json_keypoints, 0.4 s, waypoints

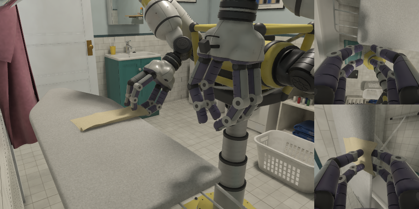R 544 -30 902, 73 12 -67, -66 -11 -74, 16, tips 29 -22 233, 29 19 233, -29 20 232, -29 -20 232. L 467 422 1013, 9 -3 -100, 29 -96 6, 24, tips 29 25 235, 29 -25 234, -29 -25 234, -29 25 234. Camera 845 889 1253, -38 -86 -33, -91 40 -1
{"right": {"points": [456.8, -43.8, 983.0, 556.3, -27.7, 915.5, 532.7, -31.6, 889.2], "thumb": [29.2, -22.0, 233.2], "index": [29.5, 19.1, 232.5], "middle": [-29.5, 20.1, 232.3], "ring": [-29.5, -20.2, 232.1]}, "left": {"points": [456.2, 425.6, 1132.7, 473.5, 401.0, 1014.5, 460.9, 443.1, 1012.1], "thumb": [29.5, 24.9, 234.6], "index": [29.5, -24.7, 234.4], "middle": [-29.5, -25.2, 234.5], "ring": [-29.5, 25.1, 234.2]}}

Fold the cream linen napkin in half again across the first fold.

{"right": {"points": [451.2, -44.8, 978.0, 547.3, -29.3, 906.6, 530.3, -32.1, 887.7], "thumb": [29.2, -14.8, 233.4], "index": [29.5, 11.5, 232.8], "middle": [-29.5, 12.5, 232.5], "ring": [-29.5, -11.5, 232.4]}, "left": {"points": [456.4, 425.5, 1132.7, 473.8, 401.0, 1014.5, 461.2, 443.0, 1012.1], "thumb": [29.5, 24.7, 234.8], "index": [29.5, -25.0, 234.5], "middle": [-29.5, -25.3, 234.4], "ring": [-29.5, 25.8, 234.1]}}
